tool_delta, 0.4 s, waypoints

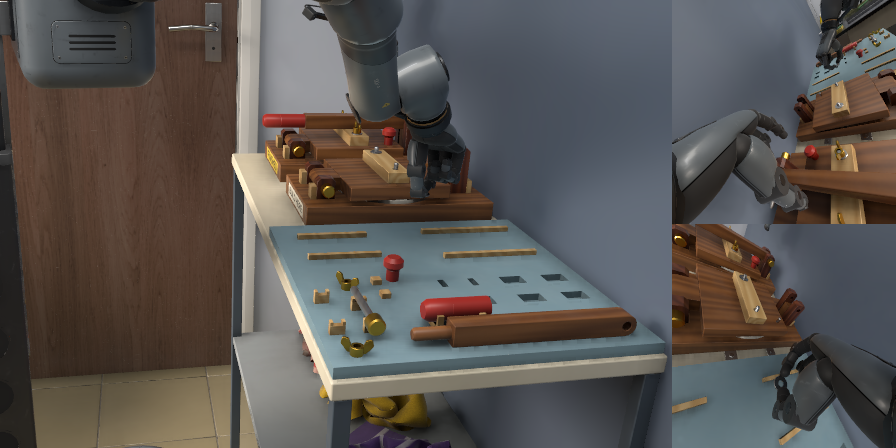R 161 358 1129, -1 100 0, 55 1 84, 6, tips 17 29 108, 25 59 109, 6 44 65, -13 41 58. L 97 268 1583, 15 98 -14, -72 21 66, 56, tips 17 3 124, 28 -95 125, 6 -44 75, -13 -41 66. Base. Camera 1246, 2 34 94, 100 -6 0

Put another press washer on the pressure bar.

R577577474500500500494t500504499i499496498m500500500r500500500 L500500500500500500501t501499500i500499500m500500500r500500500 B500500500
